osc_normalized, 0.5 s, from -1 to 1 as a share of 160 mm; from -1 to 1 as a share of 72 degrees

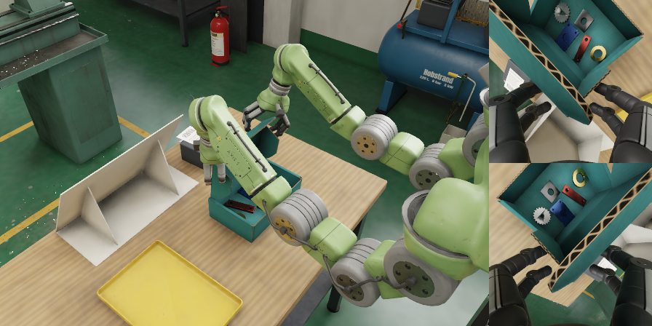R 671 -136 201, 20 25 -95, 64 70 32, 61, tips 18 -39 139, 18 38 139, -18 38 139, -18 -38 138. L 673 74 202, 19 -25 -95, -63 71 -31, 61, tips 19 39 139, 18 -38 139, -18 -38 138, -18 38 138. Base. Camera 67 713 1018, 46 -58 -67, -78 -62 0

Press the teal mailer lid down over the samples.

[-0.149, 0.022, -0.097, 0.032, -0.055, 0.075, 0.07, 0.000, 0.006, 0.001, 0.000, 0.000, 0.000, 0.000, 0.000, 0.000, 0.000, 0.000, 0.000, -0.149, -0.027, -0.082, -0.032, -0.055, -0.079, 0.07, 0.004, -0.007, 0.000, 0.000, 0.000, 0.000, 0.000, 0.000, 0.000, 0.000, 0.000, 0.000, 0.000, 0.000, 0.000]
